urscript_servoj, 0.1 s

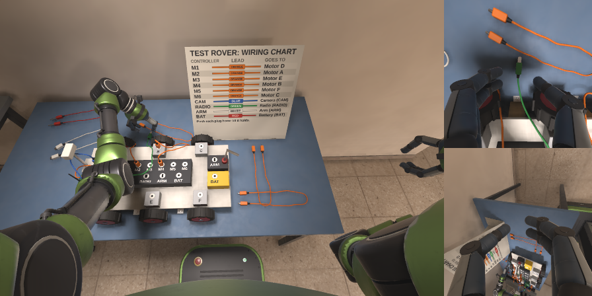R joints 70 15 119 66 -100 143, 375 -557 1086, 41 19 -89, -91 -4 -42, 24, tips 0 -22 145, 12 20 147, -12 20 146. L joints 16 35 60 38 -105 73, 650 319 877, 5 2 -100, -11 -99 -2, 50, tips 0 34 146, 12 -33 147, -12 -33 147. Torso joints 658. Base. Head -1 60. Camera 100 -3 1647, 50 -1 -87, -3 -100 0
servoj([1.2246, 0.2554, 2.0787, 1.1575, -1.7533, 2.4951]) # right
rq_move(206) # right
set_thumb([0.000, -0.022, 0.145]) # right
set_index([0.012, 0.020, 0.147]) # right
set_middle([-0.012, 0.020, 0.146]) # right
servoj([0.2858, 0.6031, 1.0468, 0.6631, -1.8399, 1.2747]) # left
rq_move(153) # left
set_thumb([0.000, 0.034, 0.146]) # left
set_index([0.012, -0.033, 0.147]) # left
set_middle([-0.012, -0.033, 0.147]) # left
set_torso([0.658])
set_base([0.000, 0.000, 0.0000])
set_head([-0.0260, 1.0473])

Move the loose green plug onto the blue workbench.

servoj([1.2260, 0.2553, 2.0791, 1.1588, -1.7542, 2.4950]) # right
set_thumb([0.000, -0.021, 0.145]) # right
servoj([0.2872, 0.6472, 0.9515, 0.6656, -1.8420, 1.2754]) # left
rq_move(154) # left
set_middle([-0.012, -0.033, 0.146]) # left
set_base([0.000, 0.000, 0.0002])
